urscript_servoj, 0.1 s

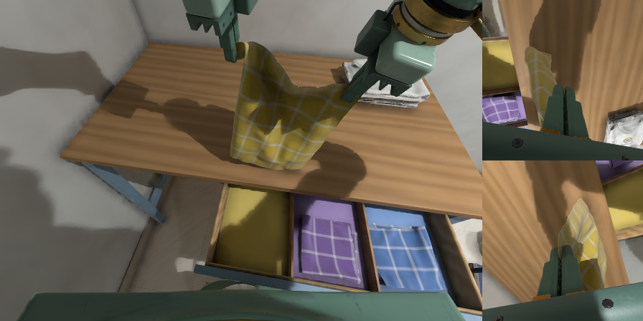R joints 96 46 -56 126 142 -138 58, 446 -184 1061, 28 9 -96, -91 35 -23, 2. L joints 121 17 -85 92 135 -111 -3, 513 15 1093, 21 -10 -97, 88 -41 23, 2. Torso joints 254. Base. Head 0 57. Camera 172 0 1275, 54 0 -84, 0 -100 0
servoj([1.6743, 0.8112, -0.9798, 2.1948, 2.4785, -2.4089, 1.0182]) # right
rq_move(251) # right
servoj([2.1156, 0.2963, -1.4914, 1.5979, 2.3559, -1.9350, -0.0502]) # left
rq_move(251) # left
set_torso([0.254])
set_base([0.000, 0.000, 0.0000])
set_head([-0.0016, 0.9963])

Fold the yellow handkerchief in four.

servoj([1.7781, 0.8289, -1.0954, 2.1585, 2.5360, -2.4138, 0.9758]) # right
rq_move(255) # right
servoj([2.0987, 0.2781, -1.5180, 1.6075, 2.3316, -1.8946, 0.0280]) # left
rq_move(255) # left
set_base([0.000, 0.000, 0.0004])
